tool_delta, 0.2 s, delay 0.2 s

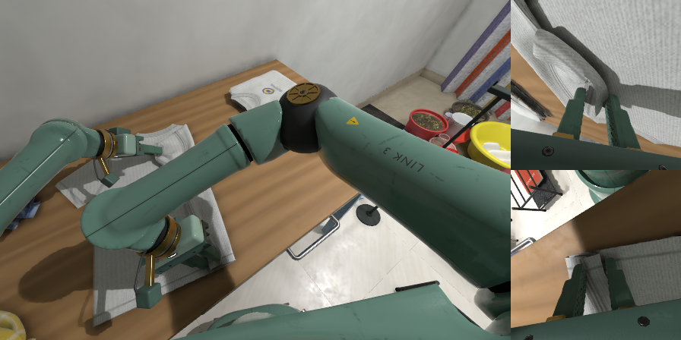R -98 460 95, 42 90 -7, -86 37 -36, 24. L -294 457 388, 40 76 51, -91 36 19, 24. Base. Head -10 55. Camera 1280, 0 82 57, 100 0 0

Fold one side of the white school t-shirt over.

R500498499497500499500 L499497499497501500500 B500500500
